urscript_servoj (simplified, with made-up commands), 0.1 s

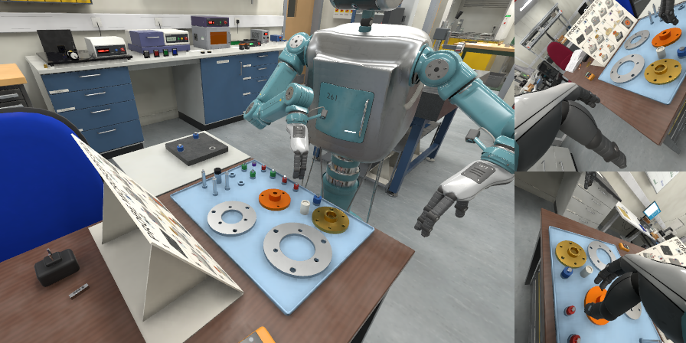R joints 50 12 -55 118 24 -93 31, 445 26 99, 0 -1 -100, 80 60 -1, 40, tips 15 19 125, 24 74 126, 7 74 126. L joints 16 59 13 114 71 -80 -8, 470 400 153, 0 0 -100, -91 42 1, 96, tips 15 12 123, 21 -106 124, 4 -106 125. Torso joints 225. Base. Camera 1034 378 514, -64 -56 -53, -67 74 3
right: servoj([0.8702, 0.2017, -0.9639, 2.0515, 0.4188, -1.6287, 0.5450])
right: rq_move(149)
right: set_thumb([0.015, 0.019, 0.125])
right: set_index([0.024, 0.074, 0.126])
right: set_middle([0.007, 0.074, 0.126])
left: servoj([0.2780, 1.0243, 0.2228, 1.9906, 1.2432, -1.4050, -0.1422])
left: rq_move(0)
left: set_thumb([0.015, 0.012, 0.123])
left: set_index([0.021, -0.106, 0.124])
left: set_middle([0.004, -0.106, 0.125])
set_torso([0.225])
set_base([0.000, 0.000, 0.0000])

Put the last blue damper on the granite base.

right: servoj([0.9204, 0.1381, -1.0440, 1.9799, 0.4193, -1.5950, 0.5764])
right: set_index([0.023, 0.075, 0.126])
left: servoj([0.2766, 1.0237, 0.2244, 1.9902, 1.2439, -1.4044, -0.1434])
